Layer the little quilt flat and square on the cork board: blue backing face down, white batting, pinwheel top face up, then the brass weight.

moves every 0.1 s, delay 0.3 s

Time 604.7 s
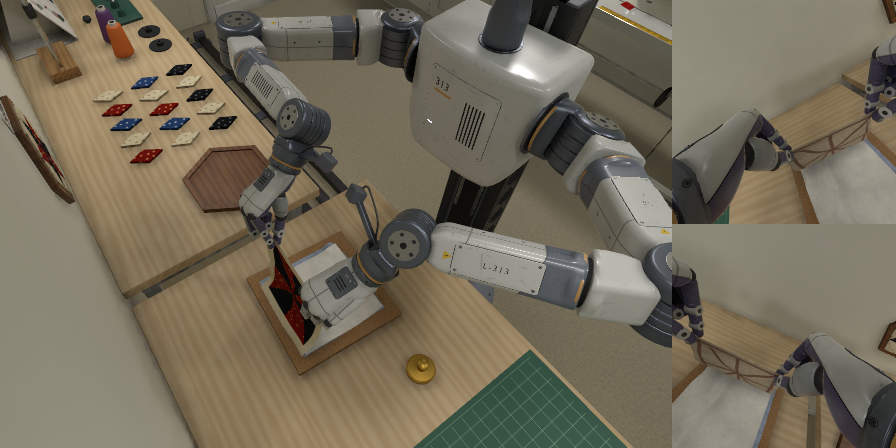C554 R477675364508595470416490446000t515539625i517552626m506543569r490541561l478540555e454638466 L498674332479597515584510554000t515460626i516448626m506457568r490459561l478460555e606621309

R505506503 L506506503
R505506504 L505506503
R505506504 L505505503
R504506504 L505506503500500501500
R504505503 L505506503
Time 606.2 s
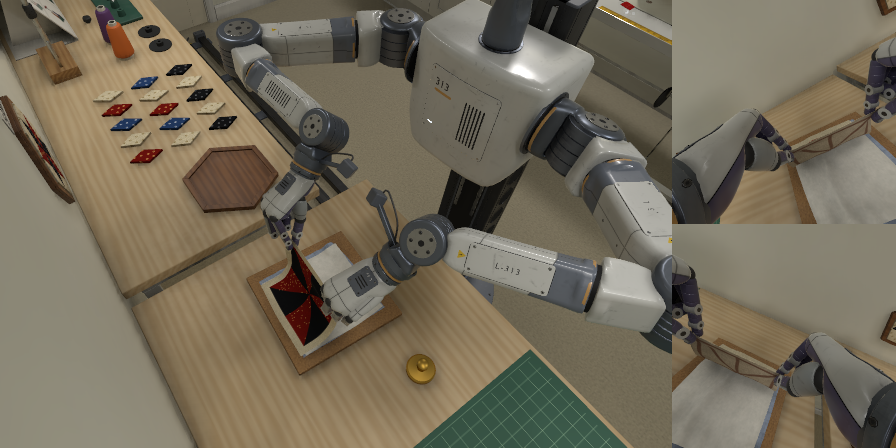C554 R484684369506595469417488446000t515539625i517552626m506543569r490541561l478540555e454643466 L505682336477596514584512554000t515460626i516448626m506457568r490459561l478460555e612625308

R505507503500500501500 L505507503
R505507503 L505506502
R504505502499500501500 L505504502499500501500
R503504502 L504503502
L502503502
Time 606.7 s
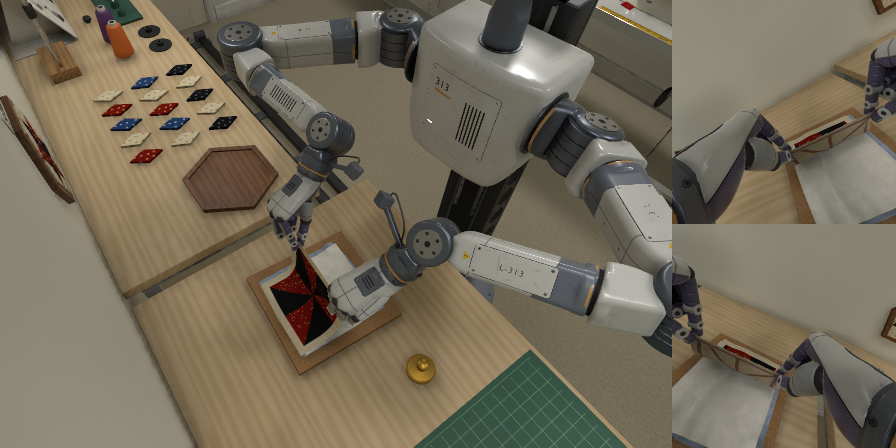C554 R486687370505595468417486446000t515539625i517552626m506543569r490541561l478540555e454645466 L507685338476596513584514553000t515460626i516448626m506457568r490459561l478460555e614628308

R501501501
L500501500
hold
hold
hold
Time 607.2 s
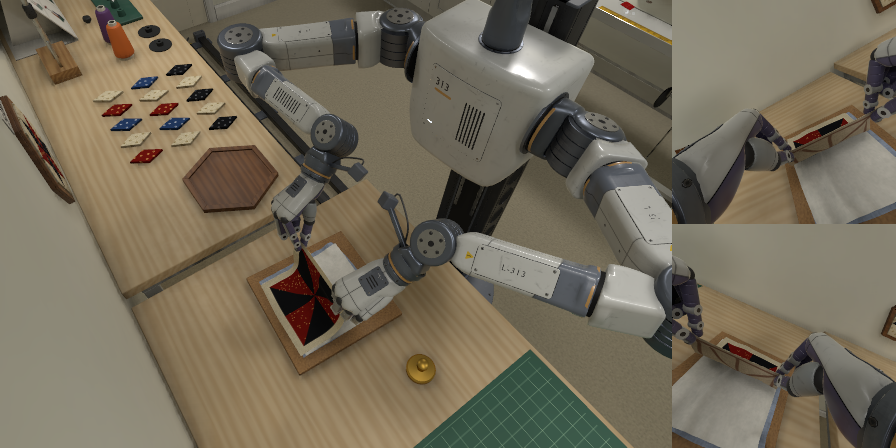C554 R487688371505594467417485446000t515539625i517552626m506543569r490541561l478540555e454646466 L508686338475596512583515553000t515460626i516448626m506457568r490459561l478460555e614629308

R501500501500500501500 L501500501
R502501501500500502500 L503501502499499501500
R504502502499500503500 L504503503499499502500
R505503503499500503500 L505504503498500503500
R506504504499500503500 L506505503498500503500
R506505504499500503500 L507505504498500503500
R507505504499500503500 L507505504498500503500
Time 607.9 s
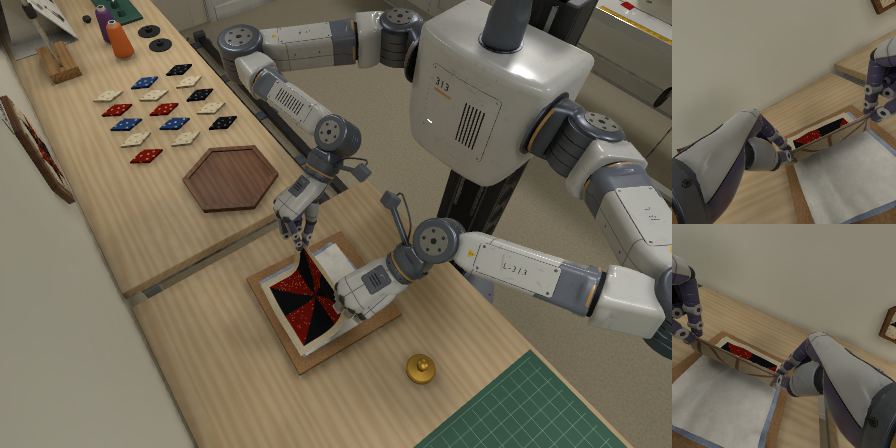C554 R488689372502594466417482447000t515539625i517552626m506543569r490541561l478540555e454646465 L509687339473596511583518553000t515460626i516448626m506457568r490459561l478460555e615630307

R506504504498500504500 L506504504498500503500
R506503504 L506504504498500503500
R506504504499500503500 L506504504499500503500
R506505503499500503500 L506504503499500503500e506503500
R506505503498500503500 L505505503498500503500
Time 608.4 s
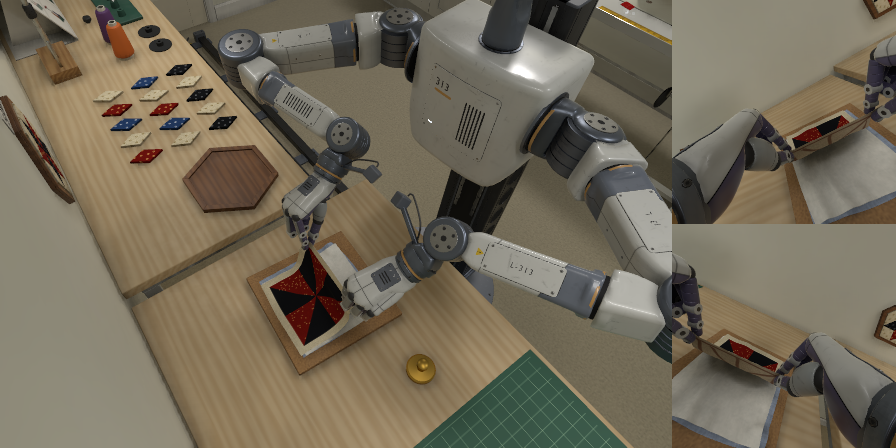C554 R491691373497593464418477447000t515539625i517552626m506543569r490541561l478540555e455648464 L512689341468594508582524552000t515460626i516448626m506457568r490459561l478460555e618634307

R506505504498500503500 L505505503
R505505504498500503500 L506506504498500502500
R505505504498500503500 L506505504498500503500
R506505503498500503500 L506505503498500503500
R506504503 L505504503499500503500
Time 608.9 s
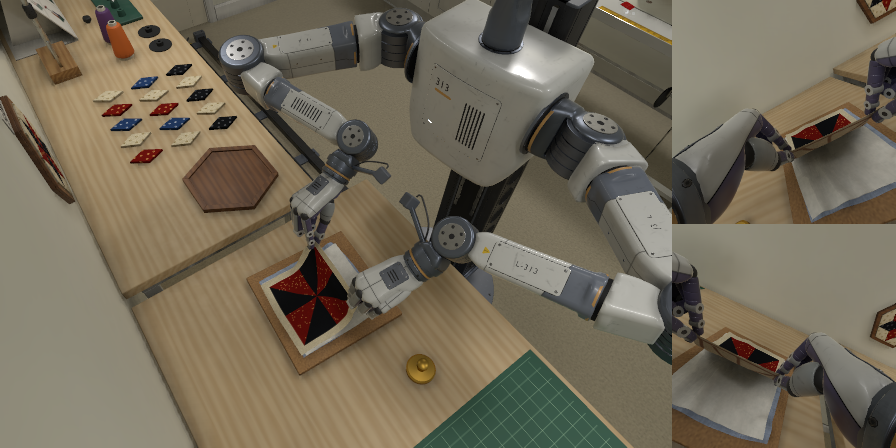C554 R494693375492592461420471448000t515539625i517552626m506543569r490541561l478540555e455650462 L515691343464593505581529552000t515460626i516448626m506457568r490459561l478460555e620636307

R505504503499500502500e501501495 L504504502499500502500
R503503503 L503504502
R502502502499500501500 L503502501499500501500
R501501501 L502501501
R501501500
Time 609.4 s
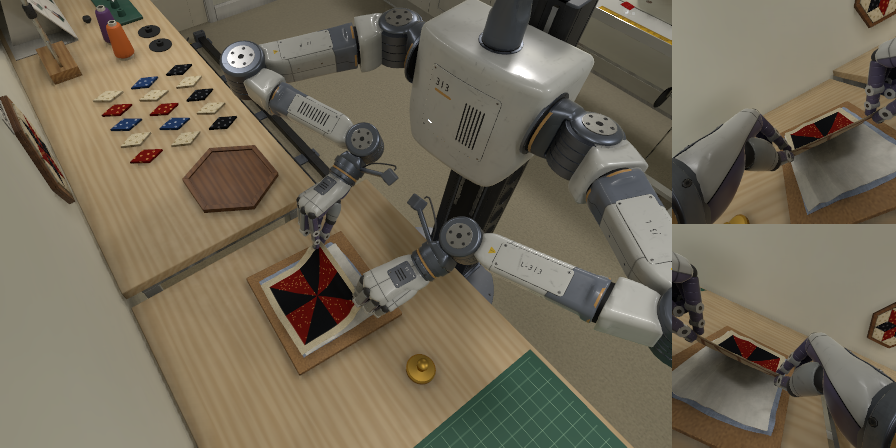C554 R496695377488591459421467449000t515539625i517552626m506543569r490541561l478540555e456652460 L517693344460591503579533551000t515460626i516448626m506457568r490459561l478460555e622640307

hold
hold
hold
R501500500501501501500 L501500500
R502500501501501502500 L502501501
R504500501501501503500e502496489 L504502502499500501500
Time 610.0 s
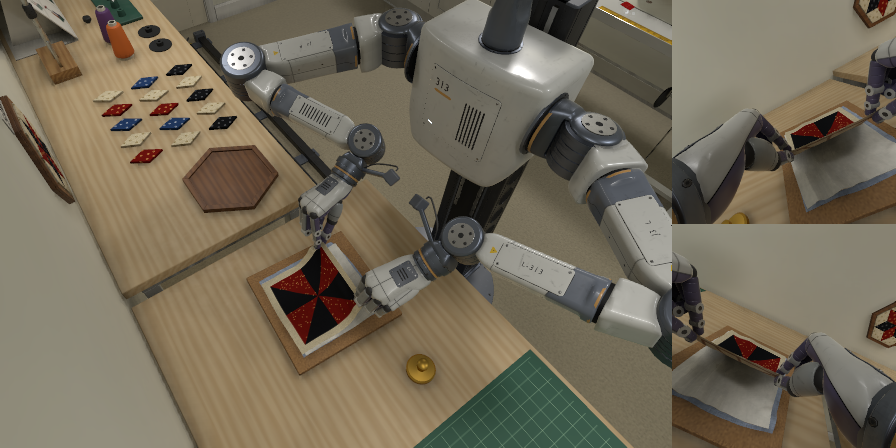C554 R496695377488590459421466449000t515539625i517552626m506543569r490541561l478540555e456652459 L517693344459591502579534551000t515460626i516448626m506457568r490459561l478460555e623640307

R504501502501501503500 L505503503499500502500
R505502502501501503500e501491487 L505503503499500502500
R505503503e502490488 L505504503499500502500
R505503502499500502500e502484487 L504505503499500502500
R505504502499500502500e502481486 L504505503498500502500
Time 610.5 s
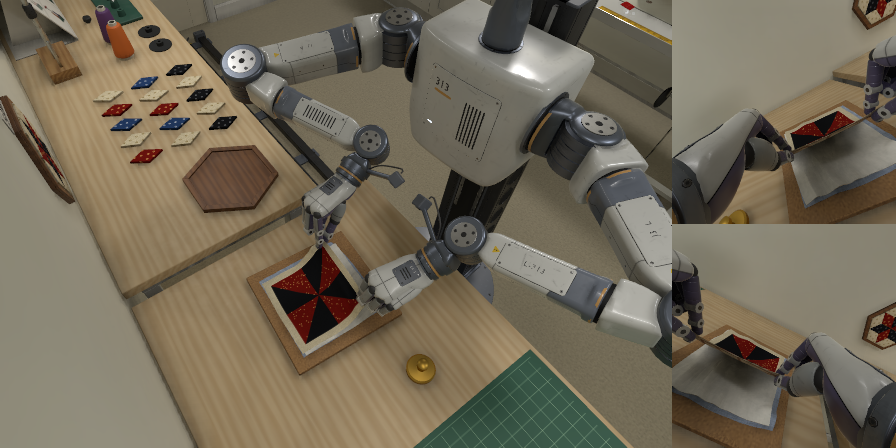C554 R498696377484590460422464450000t515539625i517552626m506543569r490541561l478540555e457651455 L519694345457590501578536551000t515460626i516448626m506457568r490459561l478460555e624642307

R504505502499500502500e504479485 L503505502e501505500
R502506501499500502500e503481486 L503505502499500502500
R501504501e504484489 L502504501
R500504501e503487492 L501504501499500501500
hold
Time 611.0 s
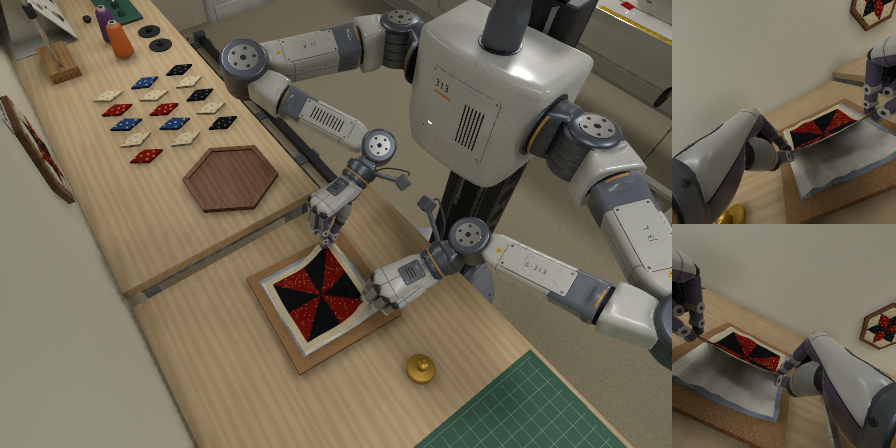C554 R500698378481589459423460450000t515539625i517552626m506543569r490541561l478540555e458642448 L521696346455589499577540550000t515460626i516448626m506457568r490459561l478460555e625645307

R499500500500500501500 L500500500
R500501500
hold
hold
hold
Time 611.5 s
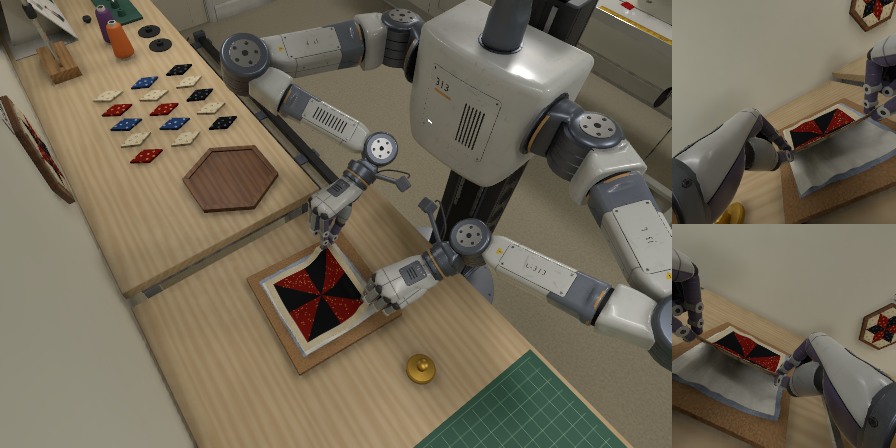C554 R500699378480589458423459450000t515539625i517552626m506543569r490541561l478540555e459639446 L521697347454589499577541549000t515460626i516448626m506457568r490459561l478460555e625646307

Re502497497 L500501500
R501501500501501501500e503493492 L501502501500500501500
R502502500e506491488 L502504501
R502504500501501502500e506491487 L502505501499500501500
R502505501501501502500 L502505501
R501505501501501502500e505494489 L502505502
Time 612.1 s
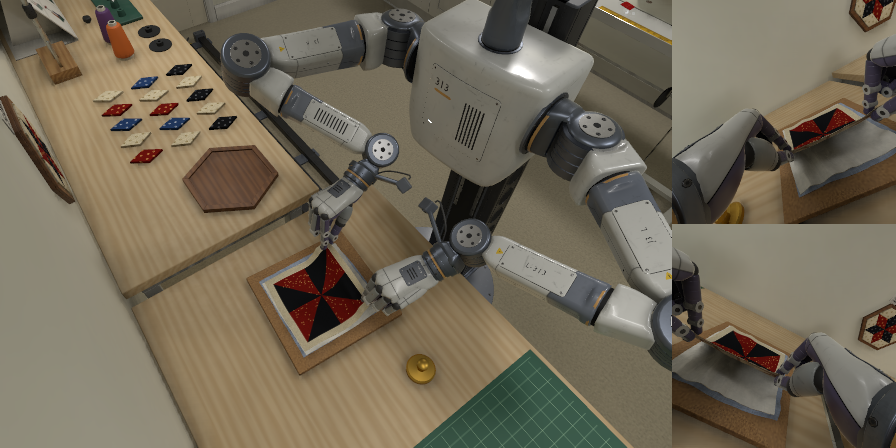C554 R500699378478589459423459451000t515539625i517552626m506543569r490541561l478540555e460637443 L521698347453588499577541549000t515460626i516448626m506457568r490459561l478460555e625646307

R501504501e506492489 L502505501500500501500
R502505501500500501500 L503506501
R502505501e504498493 L502506500
R501505501 L501505500
R500504501 L500504500499500501500
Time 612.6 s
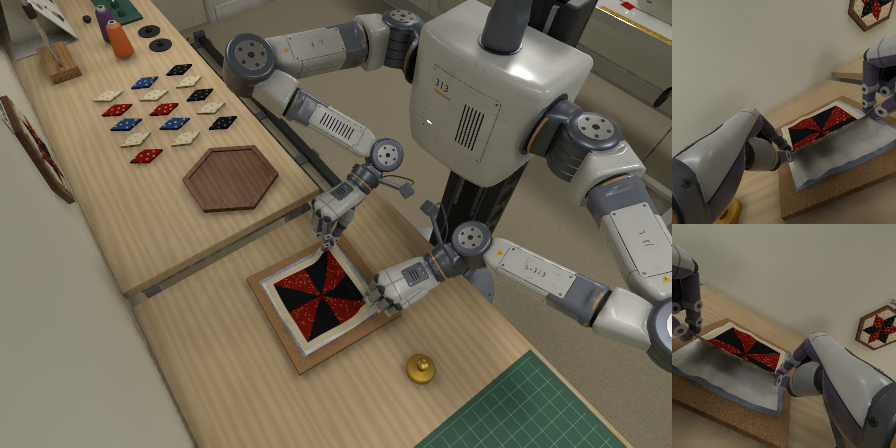C554 R501702379476589460424457451000t515539625i517552626m506543569r490541561l478540555e463634438 L523701347452588498576543549000t515460626i516448626m506457568r490459561l478460555e626649308

R501504501 L501504501
R501502500500500501500
R500500500
hold
hold
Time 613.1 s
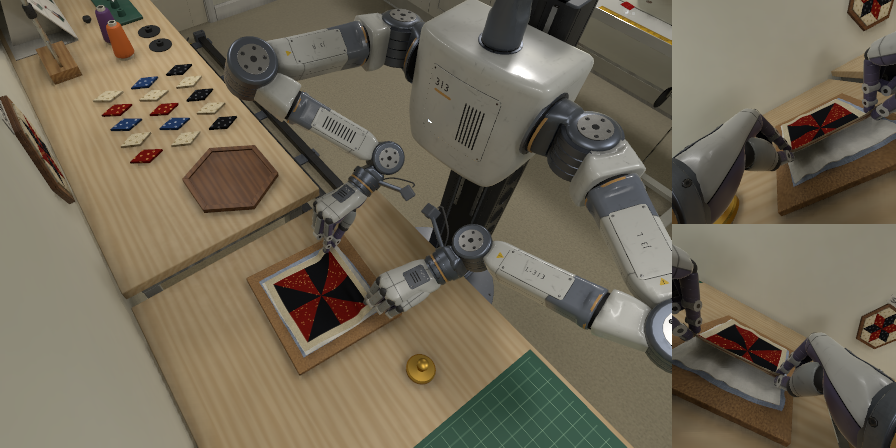C554 R501703379475588460424457451000t515539625i517552626m506543569r490541561l478540555e463635436 L523703348451587497576544549000t515460626i516448626m506457568r490459561l478460555e626650308

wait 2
Rt501504498i500498499m500500501r500500501l501500501 Lt501495499i501503499m500500501r500500501l501500501
Rt500496499i498507500m500500504r500500502l500500502 Lt500504499i499494500m500500504r500500502l501501502
Rt500491499i498513500m500500505r500501503l500500503 Lt500510499i498487500m500500506l500501504
Rt500491499i497517500m500500504r500500502l500500502 Lt500512498i498488499r500500502
Ri499510499r500500502 Lt500508499r500500502l500500502
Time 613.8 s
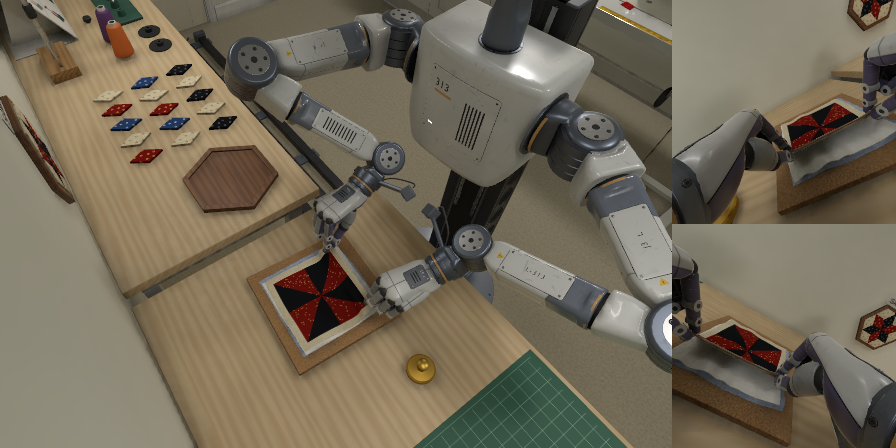C554 R501703379475588460424457451000t515538625i517551625m506543569r490541562l479540556e463635436 L523703347451587497576544549000t515460626i517447626m506457569r490459561l479460555e626650308

Ri500503499l500499501 Li500498500r500500502
Rr500499501 Lr500500502
Rr500499501
Rl501500501
hold
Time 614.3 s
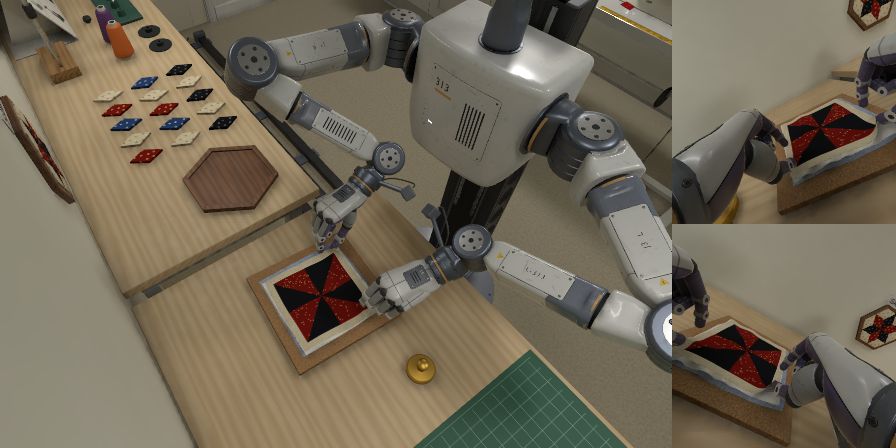C554 R501703379475588460424457451010t515528624i515564625m506543574r490540566l479539560e463635436 L523703347451587497576544549010t515471624i515435625m506457574r490459565l479461559e626650308

hold
R502500501501500498500 L501500501501500498500
R503499501502499495500 L503500502503500496500
R504499503503499492500 L504500503505500493500
R504499504504500491500 L506501504506500491500e497486499
R506499504505500490500 L506501504506500490500
R507500503506500490500 L506502503506500490500
R506501503506500490500 L506502502506500490500
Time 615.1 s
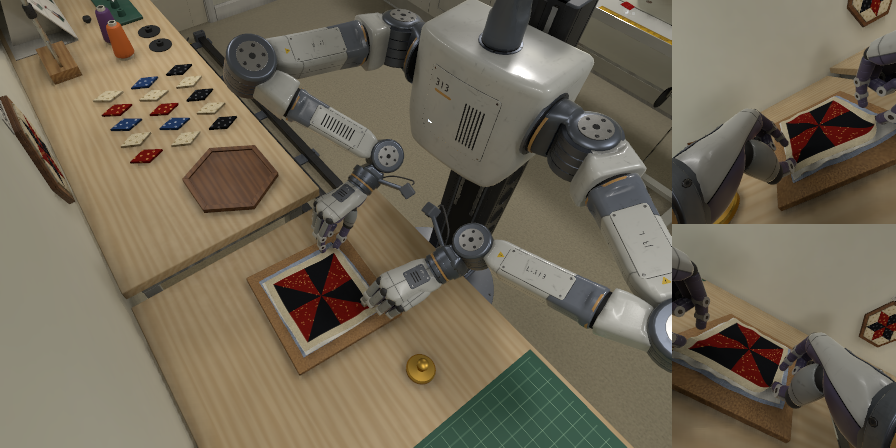C554 R502703380482591463422463449010t515528624i515564625m506543574r490540566l479539560e462634440 L524703348457590501578537551010t515471624i515435625m506457574r490459565l479461559e626647308

R506502504506500490500 L507502503506500490500
R506502504506500490500 L506501504506500491500
R507501504506499491500 L505500505506500491500
R507501504506500491500 L505500504506501491500
R507500504506500491500 L506500504506501490500
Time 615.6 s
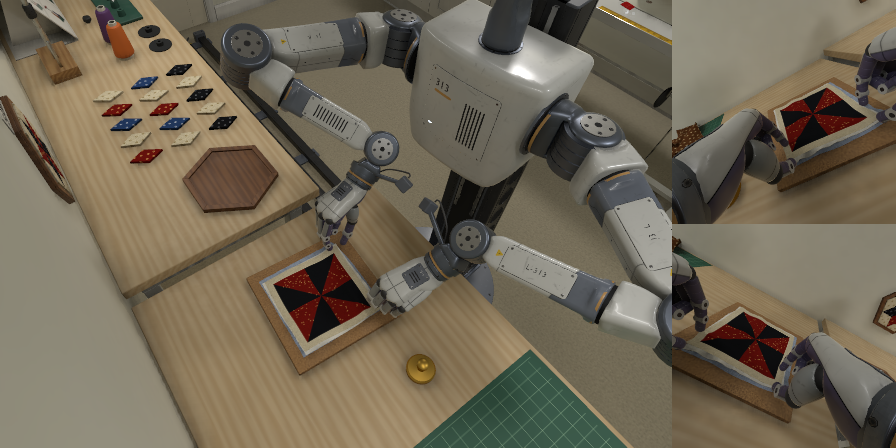C554 R506704382497596472417482447010t515528624i515564625m506543574r490540566l479539560e460632445 L528704350472596511583518553010t515471624i515435625m506457574r490459565l479461559e625642307

R506500504506500491500 L507500504506500491500
R506500504505500491500 L507500504505500491500e496488500
R506500504504500492500 L506500504504500493500
R506499504504500494500 L505499504504500494500
R505498503503500496500 L506498504503500495500
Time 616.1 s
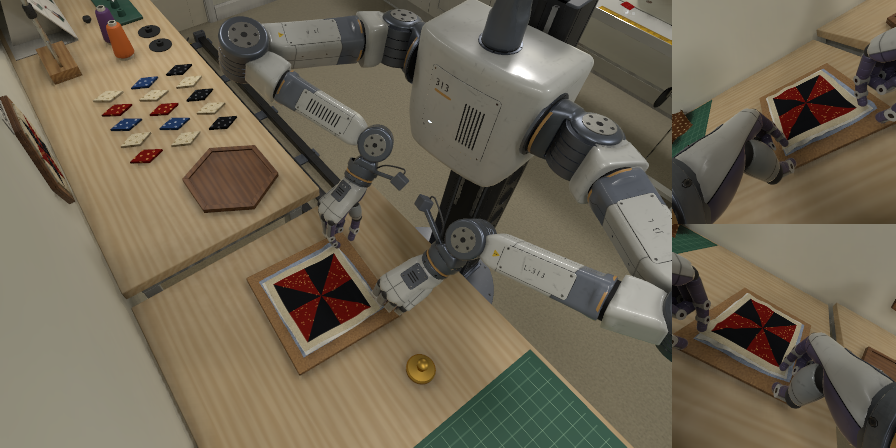C554 R510704385512598482416500446010t515528624i515564625m506543574r490540566l479539560e458632449 L532704353487597521584500554010t515471624i515435625m506457574r490459565l479461559e624637307

R504496503502500497500 L506497503502500496500
R504495503502500497500 L505495502501500497500
R504494503 L504494502501500498500
R503494502 L503495501
R502495501 L502497501
